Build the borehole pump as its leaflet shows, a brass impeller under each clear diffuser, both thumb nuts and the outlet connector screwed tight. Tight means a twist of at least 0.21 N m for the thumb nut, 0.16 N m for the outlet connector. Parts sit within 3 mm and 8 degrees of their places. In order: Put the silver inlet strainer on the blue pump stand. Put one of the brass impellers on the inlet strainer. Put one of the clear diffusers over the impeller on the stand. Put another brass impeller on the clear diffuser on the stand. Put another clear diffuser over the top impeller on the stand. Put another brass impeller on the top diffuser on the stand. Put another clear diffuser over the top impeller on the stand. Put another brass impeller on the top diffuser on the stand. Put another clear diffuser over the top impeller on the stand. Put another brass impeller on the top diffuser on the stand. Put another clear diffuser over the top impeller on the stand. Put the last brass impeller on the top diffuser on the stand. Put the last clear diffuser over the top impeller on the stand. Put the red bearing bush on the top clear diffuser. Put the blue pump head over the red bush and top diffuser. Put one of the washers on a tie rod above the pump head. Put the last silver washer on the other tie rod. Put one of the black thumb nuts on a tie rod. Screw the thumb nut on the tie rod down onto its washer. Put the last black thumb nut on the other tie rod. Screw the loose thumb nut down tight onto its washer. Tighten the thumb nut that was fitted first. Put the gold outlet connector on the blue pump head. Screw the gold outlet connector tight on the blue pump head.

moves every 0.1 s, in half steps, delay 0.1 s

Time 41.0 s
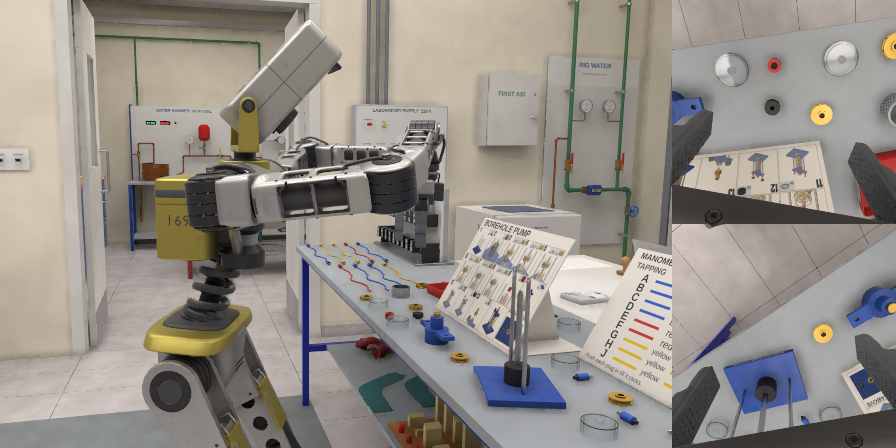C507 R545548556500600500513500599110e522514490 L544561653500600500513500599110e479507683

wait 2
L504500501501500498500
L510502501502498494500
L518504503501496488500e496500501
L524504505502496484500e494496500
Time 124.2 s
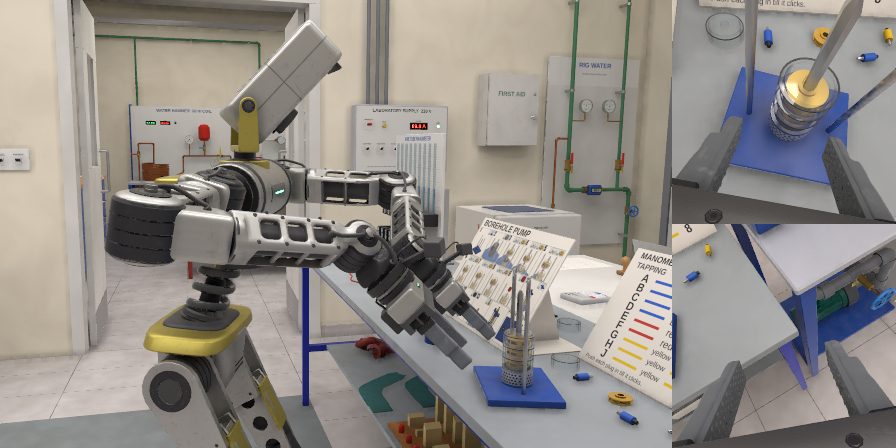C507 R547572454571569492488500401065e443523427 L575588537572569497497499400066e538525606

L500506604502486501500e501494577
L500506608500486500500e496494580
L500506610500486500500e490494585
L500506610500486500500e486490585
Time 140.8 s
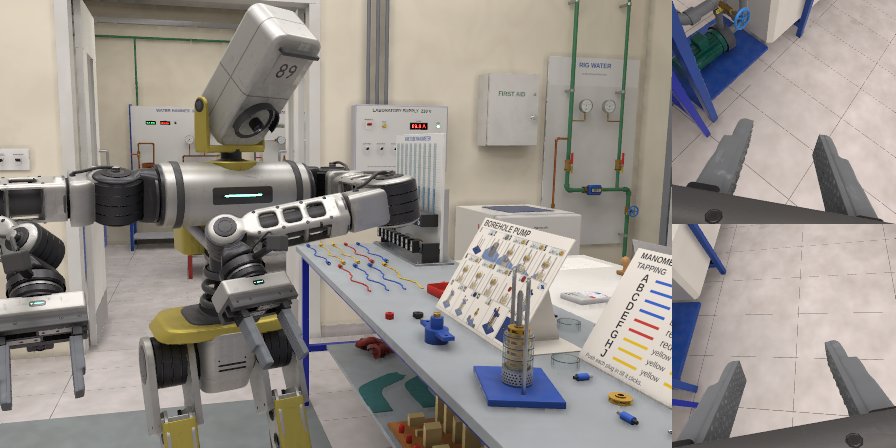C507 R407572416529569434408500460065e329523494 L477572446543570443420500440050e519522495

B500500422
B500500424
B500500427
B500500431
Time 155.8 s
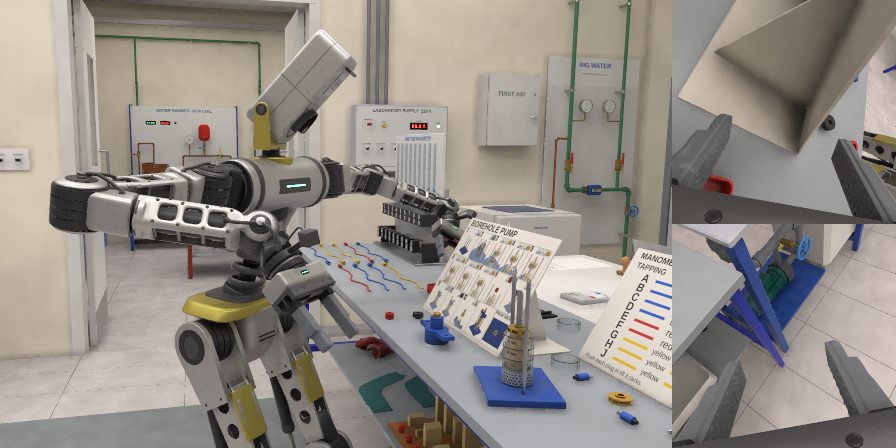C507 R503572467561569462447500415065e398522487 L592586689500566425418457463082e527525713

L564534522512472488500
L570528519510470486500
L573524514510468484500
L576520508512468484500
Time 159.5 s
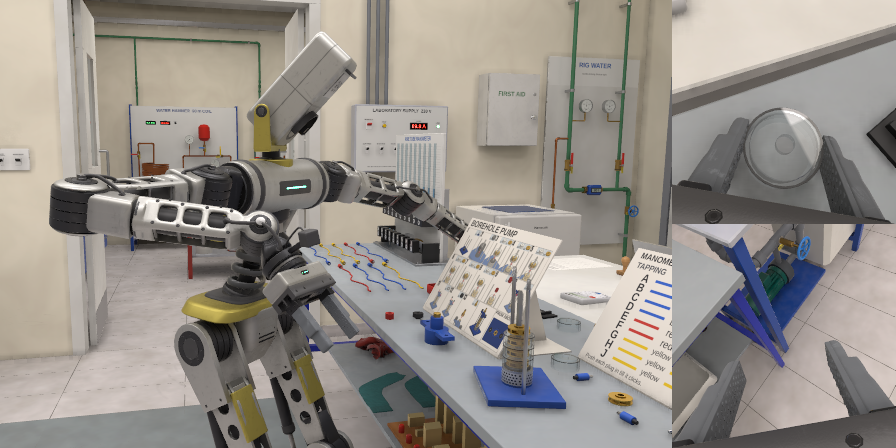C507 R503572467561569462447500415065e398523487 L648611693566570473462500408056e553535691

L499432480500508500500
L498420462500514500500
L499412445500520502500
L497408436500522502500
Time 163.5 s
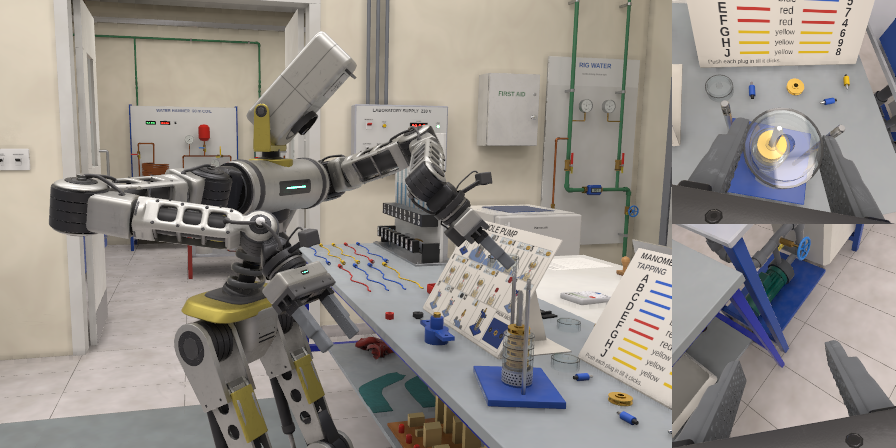C507 R503572467561569462447500415065e398523487 L582553528572569494492500400056e550499601

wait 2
L512502500
L526506498
L538514498
L542524497
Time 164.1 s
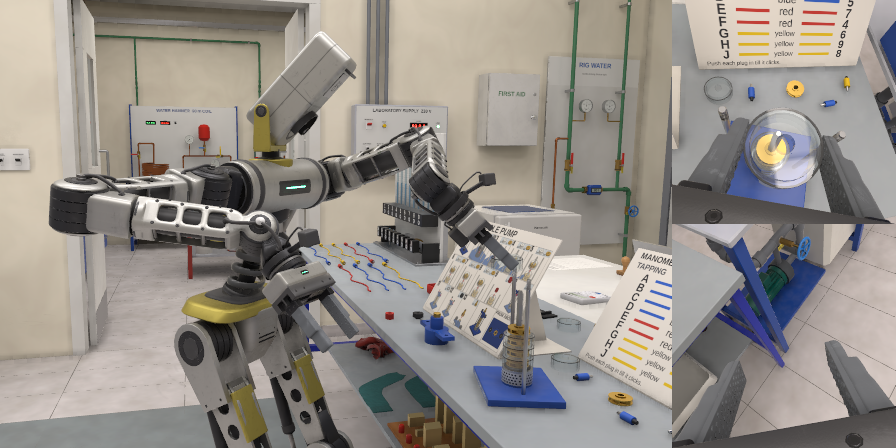C507 R503572467561569462447500415065e398523487 L586554528572569495492500400056e551501601

L530544499
L512560500
L502560500
L500550498e498522490
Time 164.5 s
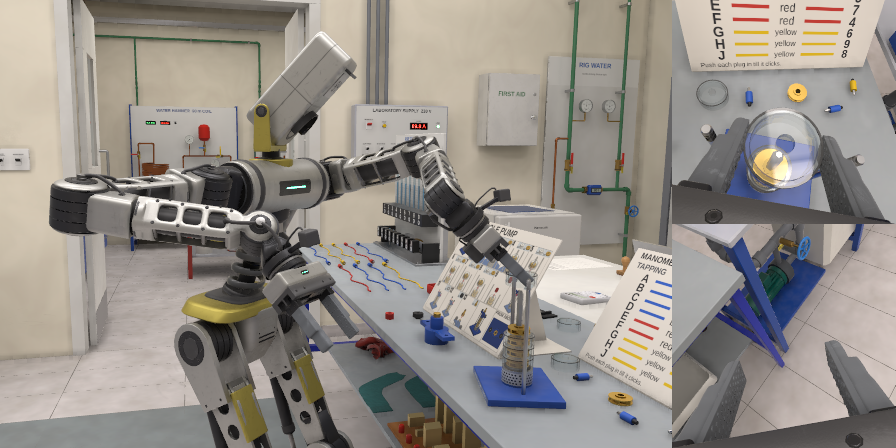C507 R503572467561569462447500415065e398523487 L591565528572569495492500400056e552508600

L498538500e496512490
L498532500e499514496
L500540500
L500554500
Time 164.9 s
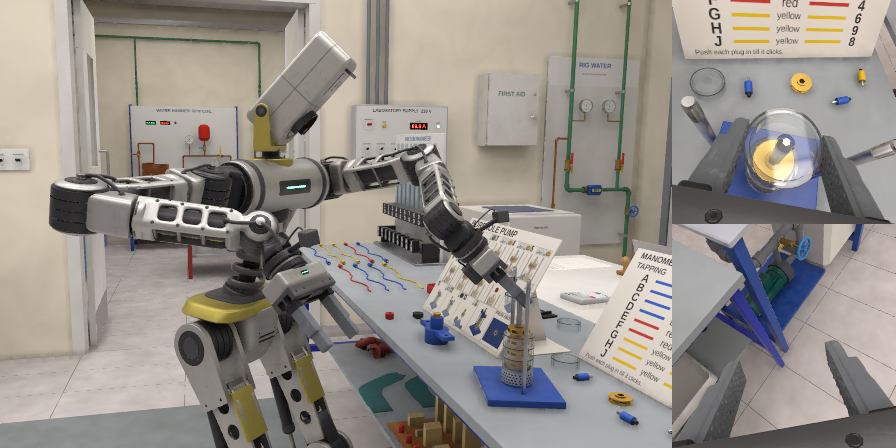C507 R503572467561569462447500415065e398523487 L591573528572569494492500400056e552512599

L500554500
L500544500
L500530500
L500518500
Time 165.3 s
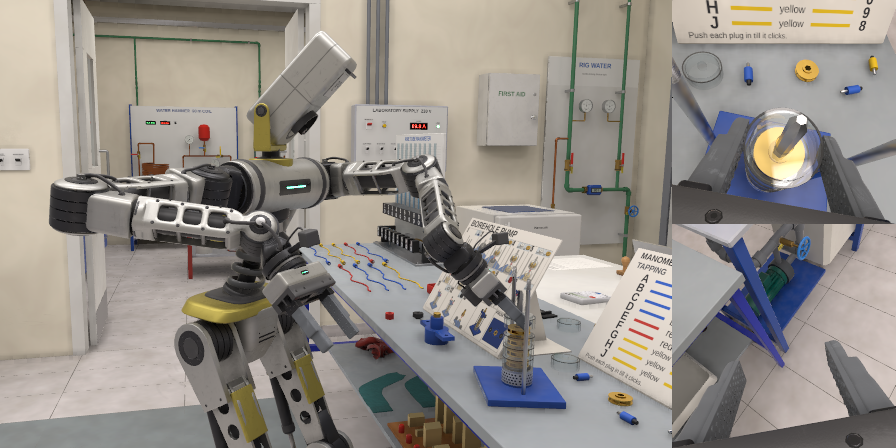C507 R503572467561569462447500415065e398523487 L591584528572569495492500400056e551518597

L500508500
hold
hold
L500500500500500500514
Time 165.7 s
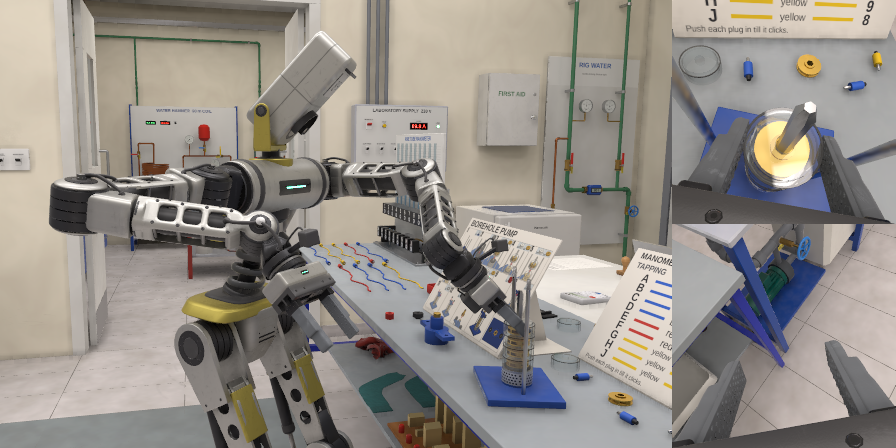C507 R503572467561569462447500415065e398523487 L591585528572569494492500400056e551518597

L500500500500500500509
hold
hold
L492498501
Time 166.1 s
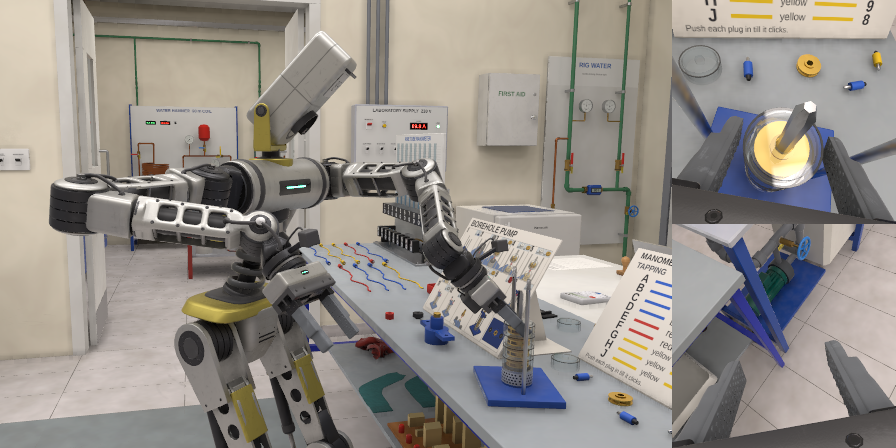C507 R503572467561569462447500415065e398523487 L591585528572569494492500400065e551518597

L478496502
L458492503
L436488504
L435482513500502502504
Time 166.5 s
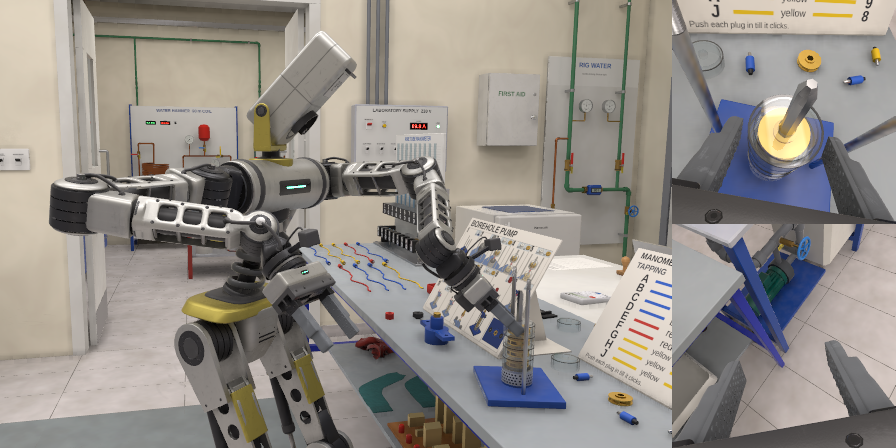C507 R503572467561569462447500415065e398523487 L585584528572569494492500400065e551516597

L453476522500508502500
L484466537501514504497
L511452555501522508500e541442578
L528442570502526510500e546436604
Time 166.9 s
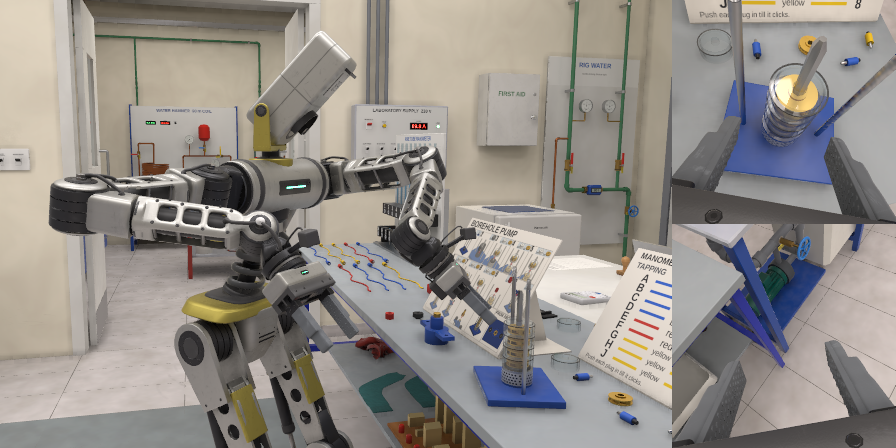C507 R503572467561569462447500415065e398523487 L577578534570571489484500401066e556506607

L533438578504530510500e540442621
L533436578504530510500e531452629
L534438582504526510500e519462631
L534444586503520506500e509472626
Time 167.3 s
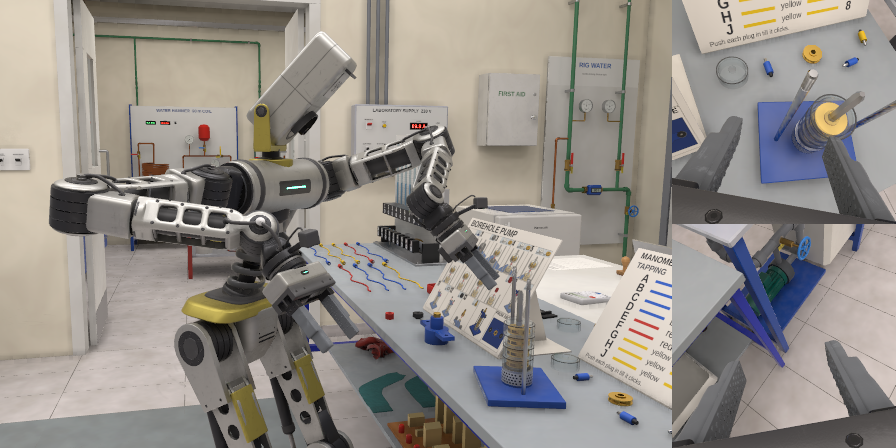C507 R503572467561569462447500415065e398523487 L584564551561576476463500407066e563495634

L537450589503514504500e500484622
L538454593502508502500e493492617
L538460597e486500612
L539464599500498500500e479508605
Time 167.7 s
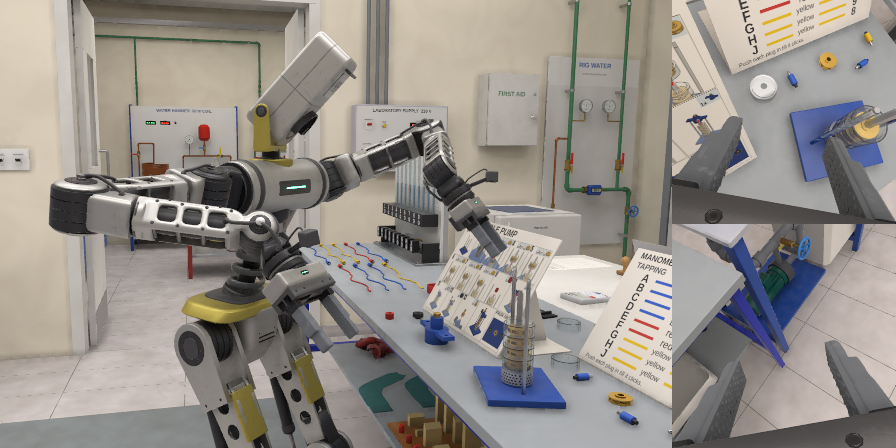C507 R503572467561569462447500415065e398523487 L591553571556577471454500411066e562493660

L539468599500492498500e475516597
L539472601499488496500e473524592
L539474603499486496500e468528588
L540478605497484496500
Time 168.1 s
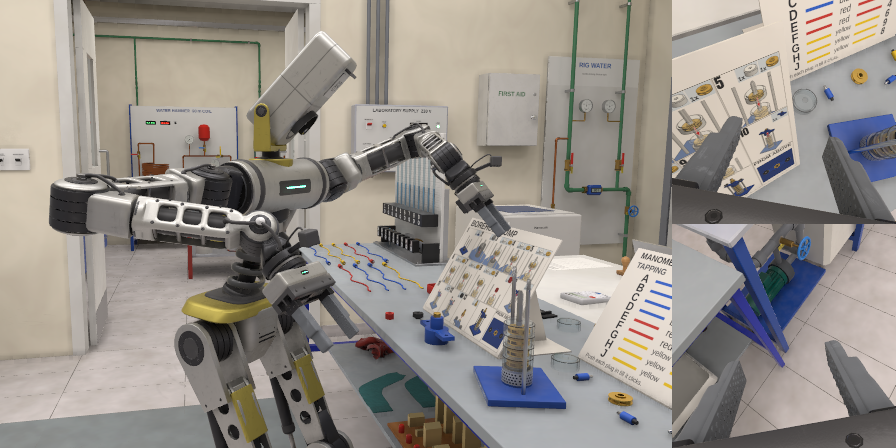C507 R503572467561569462447500415065e398523487 L600546593559576474459500409066e556498681

L540480605497480494500
L540484607499480494500
L540486607501482496500
L542490607502484498500
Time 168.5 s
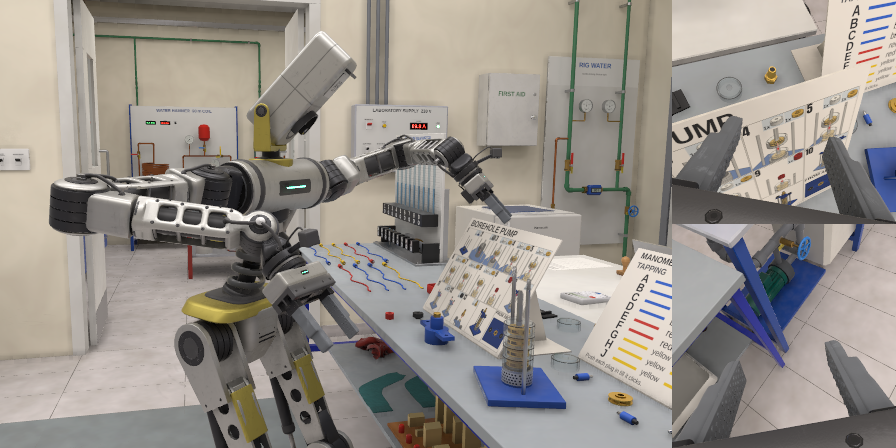C507 R503572467561569462447500415065e398523487 L608542617565573481472500404066e547509696

L542494605500486500500
L540500605500488502500
L540504605501490504500
L540512605501492506500
